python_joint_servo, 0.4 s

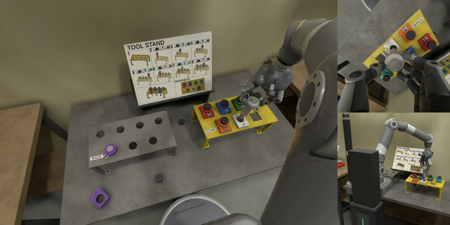R joints 9 25 -34 95 -5 76 -113, 517 -309 310, 2 1 -100, 71 70 3, 42, tips 0 -32 175, 30 29 178, 0 34 179, -30 20 176. Torso joints 758. Base. Camera 222 151 839, 52 -14 -84, -27 -96 0
arm.servo_j([0.151, 0.434, -0.590, 1.659, -0.079, 1.322, -1.976])
arm.gripper.move(0.042)
arm.move_thumb(0.000, -0.032, 0.175)
arm.move_index(0.030, 0.029, 0.178)
arm.move_middle(0.000, 0.034, 0.179)
arm.move_ring(-0.030, 0.020, 0.176)
torso.move(0.758)
base.move(0.000, 0.000, 0.000)

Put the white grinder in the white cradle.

arm.servo_j([0.154, 0.443, -0.584, 1.673, -0.064, 1.297, -1.972])
arm.gripper.move(0.027)
arm.move_thumb(0.000, -0.014, 0.170)
arm.move_index(0.030, 0.019, 0.175)
arm.move_middle(0.000, 0.015, 0.174)
arm.move_ring(-0.030, 0.021, 0.175)
